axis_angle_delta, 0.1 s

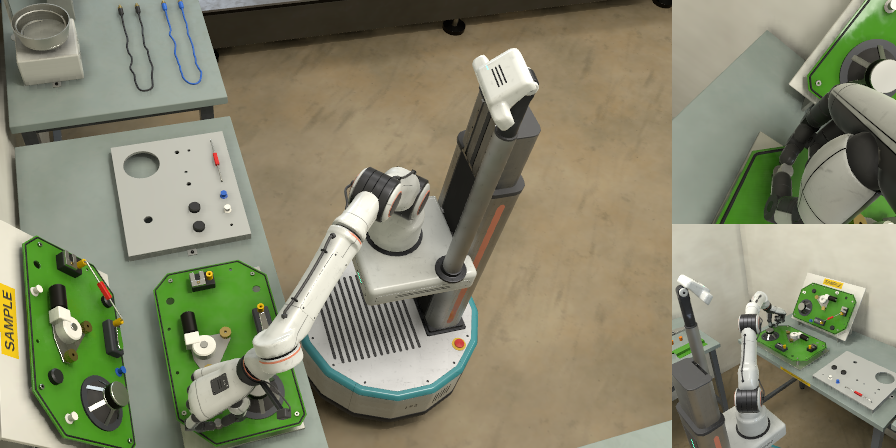R 645 503 41, 0 0 -100, 100 3 0, 2, tips 25 49 154, 26 81 157, 9 64 90, -15 61 79, -31 60 72. Base. Camera 689 1105 1601, -23 -55 -80, -96 26 9

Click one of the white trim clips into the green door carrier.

position: 0.0 0.0 -0.5; gripper: 0.0; thumb: 0.1 0.5 -0.2; index: 0.1 -0.6 -0.3; middle: 0.0 0.0 -0.1; ring: 0.0 0.0 0.0; little: 0.1 0.0 0.0
base: 0.0 0.0 0.0
